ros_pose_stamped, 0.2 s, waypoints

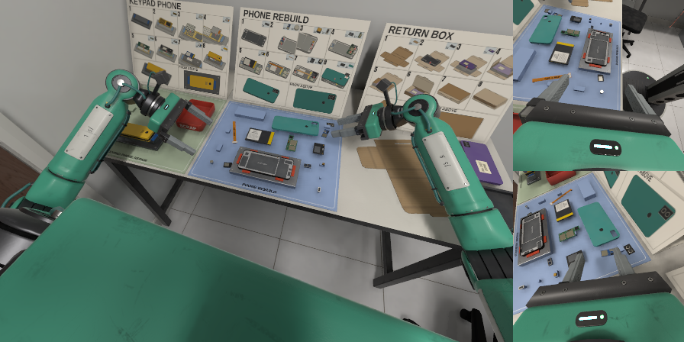R 686 -44 59, 10 79 -60, 99 -16 -4, 57. L 475 325 99, 8 -81 -57, -100 -9 -1, 110. Base. Camera 123 27 533, 54 20 -81, 34 -94 0
right_pose: {position: {x: 0.6865, y: -0.0435, z: 0.0595}, orientation: {x: -0.688, y: -0.573, z: -0.327, w: 0.303}}
right_gripper: {position: 0.0566}
left_pose: {position: {x: 0.4752, y: 0.3251, z: 0.0988}, orientation: {x: 0.652, y: -0.602, z: 0.343, w: 0.308}}
left_gripper: {position: 0.1100}
base: {forward: 0.0000, left: 0.0000, turn_left: 0.000}

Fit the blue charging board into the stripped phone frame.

right_pose: {position: {x: 0.6872, y: -0.0408, z: 0.0601}, orientation: {x: -0.742, y: -0.523, z: -0.313, w: 0.279}}
right_gripper: {position: 0.0336}
left_pose: {position: {x: 0.4752, y: 0.3276, z: 0.0992}, orientation: {x: 0.652, y: -0.603, z: 0.342, w: 0.308}}
